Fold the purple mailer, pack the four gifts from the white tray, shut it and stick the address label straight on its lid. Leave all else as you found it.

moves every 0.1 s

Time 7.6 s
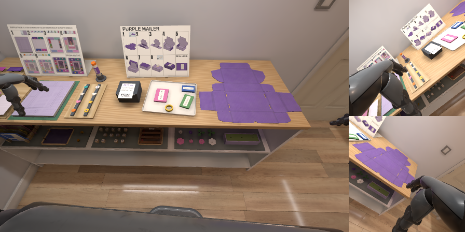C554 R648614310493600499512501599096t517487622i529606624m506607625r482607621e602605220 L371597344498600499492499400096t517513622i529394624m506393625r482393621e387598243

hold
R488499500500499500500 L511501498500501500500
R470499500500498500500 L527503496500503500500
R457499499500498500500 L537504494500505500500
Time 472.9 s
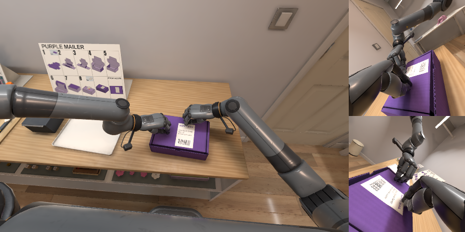C554 R515640343464593507408464517000t516549621i524553624m506551624r487551621e593608257 L491638333534593515413537468000t516452621i524447625m506449624r487448621e389549293

R500503501505500499500
R501503504
R501503505
R501503506
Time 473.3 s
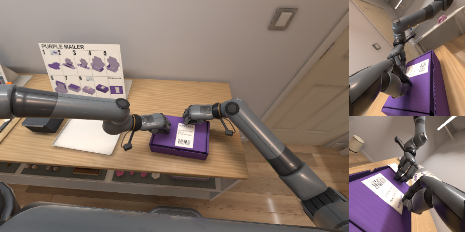C554 R515640343465593512408463515000t516549621i524553624m506551624r487551621e593608256 L491638333534593515413537468000t516452621i524447625m506449624r487448621e389549293

R502503506
R502503506
R502503506
R502503506
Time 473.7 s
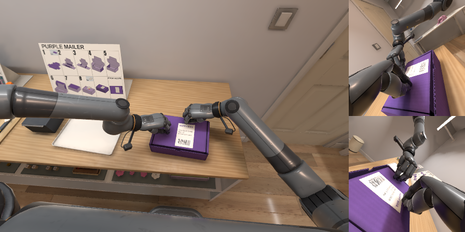C554 R515640345465593511408463515000t516549621i524553624m506551624r487551621e593608257 L491638333534593515413537468000t516452621i524447625m506449624r487448621e389549293

hold
hold
hold
R500503500497500500500
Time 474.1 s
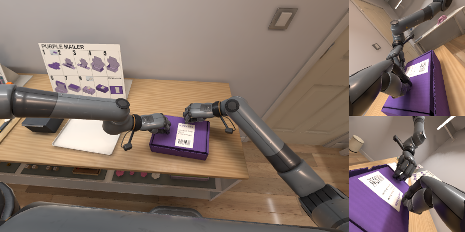C554 R515640345465593512408463515000t516549621i524553624m506551624r487551621e592608258 L491638333534593515413537468000t516452621i524447625m506449624r487448621e389549293

R500503498494500501500 L501507501
R499504496493500501500
R499504494492500501500 L500508501
R499504494492500501500
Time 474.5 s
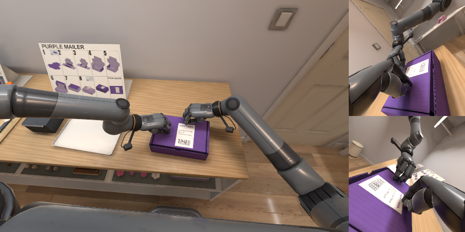C554 R515640344463593503409463519000t516549621i524553624m506551624r487551621e592608259 L491638334534593515413537468000t516452621i524447625m506449624r487448621e389549293

R499505495492500501500
R499506495492499501500t507529483
R499506493492499501500
R499507493
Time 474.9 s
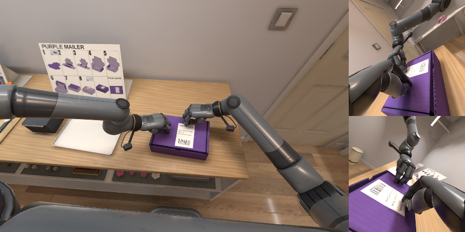C554 R515640342461592495410463522000t516549621i524553624m506551624r487551621e592607260 L491638333534593515413537469000t516452621i524447625m506449624r487448621e389549293

R498507492
R498507491
R499507492
R500507495
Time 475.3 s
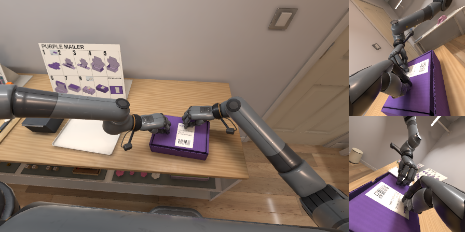C554 R514640339461592495410463522000t516549621i524553624m506551624r487551621e593608257 L491638333534593515413537469000t516452621i524447625m506449624r487448621e389549293

hold
hold
R499507495
R499507491
R499507489
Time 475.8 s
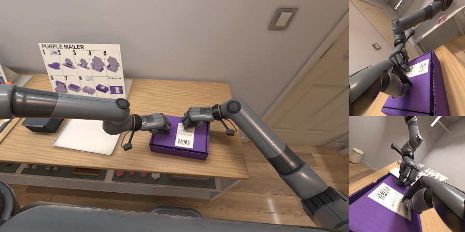C554 R514640337461592495410463522000t516549621i524553624m506551624r487551621e593608256 L491638333534593515413537469000t516452621i524447625m506449624r487448621e389549293

R499507489
R498507489
R498507489
R498507489
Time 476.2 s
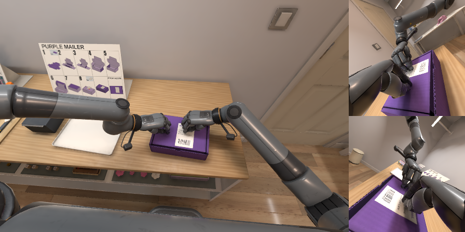C554 R513640333461592495410463522000t516549621i524553624m506551624r487551621e595609252 L491638333534593515413537469000t516452621i524447625m506449624r487448621e389549293

R498506489
R499506489
R499506490
R499507490
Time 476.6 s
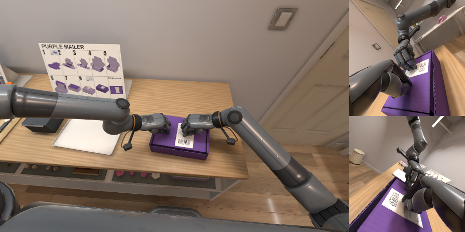C554 R512640328461592494410463522000t516549621i524553624m506551624r487551621e596609249 L491638333534593515413537469000t516452621i524447625m506449624r487448621e389549293

R498507489
R498507489
R499506490
R499506490
